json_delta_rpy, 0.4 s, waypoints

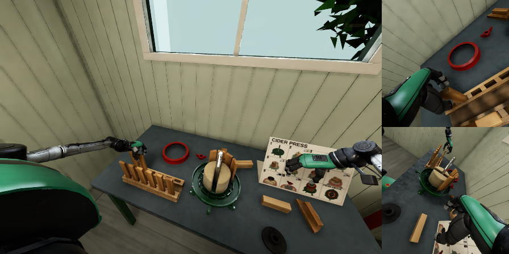R 563 -266 272, 0 0 -100, 13 99 0, 65, tips 15 6 124, 21 87 126, 4 87 126, -13 87 122, -27 89 109. L 453 527 166, 0 0 -100, -100 -6 0, 35, tips 15 -21 125, 24 -72 125, 6 -72 125, -10 -40 66, -21 -39 59. Base. Camera 82 35 771, 75 32 -58, 39 -92 0

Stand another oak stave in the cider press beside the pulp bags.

{"right": {"position": {"x": 0.0, "y": 0.1, "z": 0.0}, "grip": 0.67, "thumb": {"thumb_x": -0.2, "thumb_y": -0.1, "thumb_z": 0.0}, "middle": {"middle_x": 0.0, "middle_y": 0.2, "middle_z": 0.0}, "ring": {"ring_x": 0.0, "ring_y": 0.8, "ring_z": 0.0}, "little": {"little_x": 0.0, "little_y": -0.4, "little_z": 0.0}}, "left": {"position": {"x": 0.1, "y": 0.1, "z": 0.0}, "grip": 0.25, "thumb": {"thumb_x": 0.0, "thumb_y": -6.0, "thumb_z": 0.0}, "index": {"index_x": 0.0, "index_y": 4.9, "index_z": 0.0}, "middle": {"middle_x": 0.5, "middle_y": 6.6, "middle_z": 0.0}, "ring": {"ring_x": 0.0, "ring_y": -0.1, "ring_z": -0.2}, "little": {"little_x": -0.5, "little_y": 0.1, "little_z": -0.4}}}
